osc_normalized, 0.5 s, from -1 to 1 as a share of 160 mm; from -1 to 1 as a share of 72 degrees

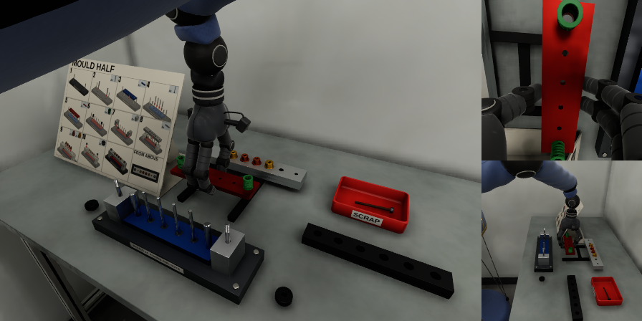R 727 -125 73, -2 0 -100, -100 -1 2, 46, tips 0 -35 176, 15 34 178, -15 33 178. Base. Camera 319 -420 435, 74 40 -54, 47 -88 -1

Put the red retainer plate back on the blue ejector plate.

[-0.347, 0.021, 0.372, 0.000, 0.000, 0.000, 0.59, 0.000, 0.000, 0.000, 0.000, 0.000, 0.000, 0.000, 0.000, 0.000, 0.000, 0.000, 0.000]
